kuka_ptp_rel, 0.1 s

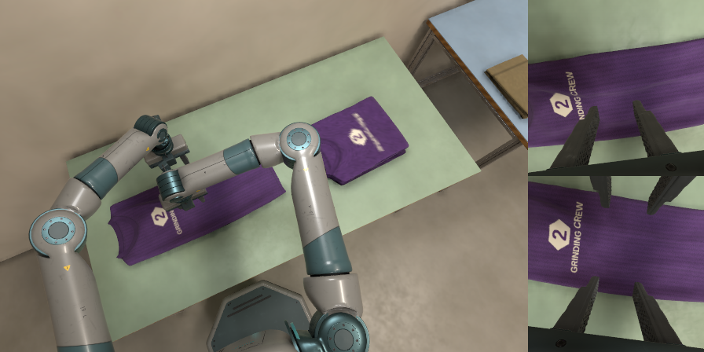R joints 92 20 -97 106 -96 82 -94, 571 -22 208, 10 1 -99, 2 -100 0, 52. L joints 101 1 -118 61 -61 75 52, 695 -21 210, -10 0 -99, 2 -100 0, 52. Torso joints 780. Base. Camera 214 -159 1234, 31 -11 -94, -41 -91 -3

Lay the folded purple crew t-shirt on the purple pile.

R: PTP_REL {A1 -0.08, A2 0.01, A3 -0.01, A4 -0.04, A5 -0.08, A6 -0.02, A7 -0.04}
L: PTP_REL {A1 -0.02, A2 -0.05, A3 -0.12, A4 -0.07, A5 0.09, A6 -0.08, A7 -0.07}
SET_torso({t1 -10.0})
